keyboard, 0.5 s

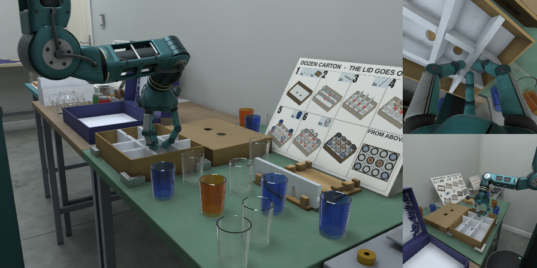R -110 293 916, -2 100 2, 55 3 -84, 17, tips 0 -19 152, 14 8 151, -13 8 151. Base. Camera 363, 0 28 96, 100 0 0

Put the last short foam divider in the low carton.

> r11 z6 thumb 0 -1 1 index 2 1 2 middle -2 2 2
